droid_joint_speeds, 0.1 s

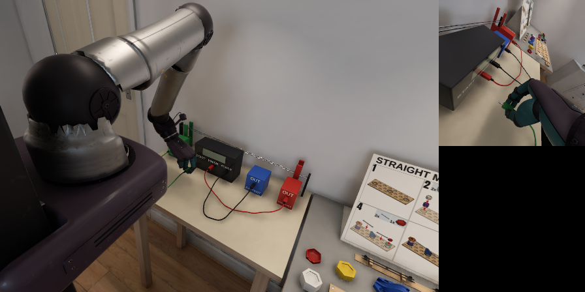R joints -2 74 29 92 106 -68 -3, 480 69 68, 8 -2 -100, -13 -99 1, 7, tips 15 36 124, 23 58 126, 7 58 125, -10 42 56, -22 42 51. Torso joints 855. Base. Camera -133 -303 582, 81 32 -49, 42 -90 10

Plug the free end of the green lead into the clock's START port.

[0.01, 0.14, -0.01, -0.38, 0.01, -0.04, -0.31, 1.00, 0.000, 0.000, 0.000, 0.000, 0.000, 0.000, 0.000, 0.000, 0.000, 0.000, 0.000, 0.000, 0.000, 0.000, 0.000, 0.000, 0.000, 0.000, 0.00]
